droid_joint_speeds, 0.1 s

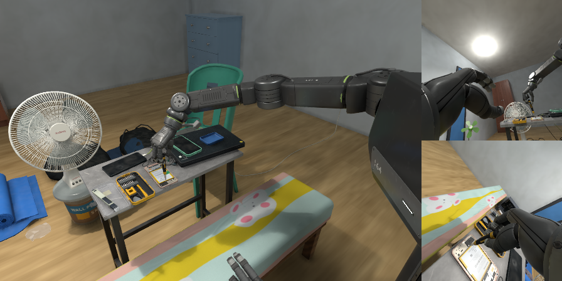R joints 77 37 -88 40 125 -56 -71, 668 -293 100, 8 2 -100, 53 84 6, 6, tips 11 31 104, 20 48 104, 5 50 104, -9 36 47, -18 35 42. L joints -7 43 -40 109 31 38 21, 399 81 110, 54 -82 -19, -42 -7 -90, 40, tips 13 -13 104, 20 -66 105, 5 -66 105, -9 -34 56, -18 -33 50. Torso joints 552. Camera 416 414 602, 11 -86 -50, -99 -13 0

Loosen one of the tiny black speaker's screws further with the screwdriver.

[0.00, 0.00, 0.00, 0.00, 0.00, 0.00, 0.00, 1.00, 0.000, 0.000, 0.000, 0.000, 0.000, 0.000, 0.000, 0.000, 0.000, 0.000, 0.000, 0.000, 0.000, 0.000, 0.000, 0.00, 0.00, 0.00, 0.00, 0.00, 0.00, 0.00, 0.50, 0.000, 0.000, 0.000, 0.000, 0.000, 0.000, 0.000, 0.000, 0.000, 0.000, 0.000, 0.000, 0.000, 0.000, 0.000, 0.000]
